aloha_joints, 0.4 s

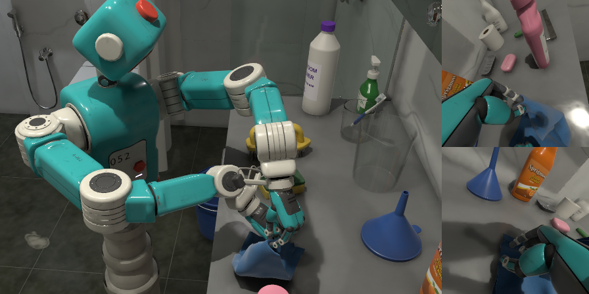R joints 94 2 -93 78 -127 55 -90, 416 133 33, 0 41 -91, 99 12 5, 8, tips 10 18 82, 10 43 83, 4 28 49, -6 27 43, -14 26 39. L joints 119 18 -108 60 107 -63 47, 474 42 125, -18 -27 -95, -98 0 18, 0, tips 8 -26 81, 11 -36 82, 4 -30 42, -6 -28 37, -14 -28 34. Torso joints 324. Camera 789 -336 654, -62 53 -58, 65 76 1
[2.075, 0.315, -1.893, 1.044, 1.864, -1.100, 0.815, 0.00, 0.008, -0.026, 0.081, 0.011, -0.036, 0.082, 0.004, -0.030, 0.042, -0.006, -0.028, 0.037, -0.014, -0.028, 0.034, 1.642, 0.035, -1.631, 1.366, -2.224, 0.964, -1.569, 0.13, 0.010, 0.018, 0.082, 0.010, 0.043, 0.083, 0.004, 0.028, 0.049, -0.006, 0.027, 0.043, -0.014, 0.026, 0.039, 0.324]

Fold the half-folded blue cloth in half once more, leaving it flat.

[2.075, 0.315, -1.893, 1.045, 1.864, -1.100, 0.815, 0.00, 0.012, -0.039, 0.076, 0.012, -0.026, 0.077, 0.004, -0.030, 0.042, -0.006, -0.028, 0.037, -0.014, -0.028, 0.034, 1.656, 0.088, -1.622, 1.382, -2.054, 0.908, -1.818, 0.67, 0.010, -0.006, 0.082, 0.010, 0.067, 0.083, 0.004, 0.028, 0.049, -0.006, 0.027, 0.044, -0.013, 0.026, 0.039, 0.324]
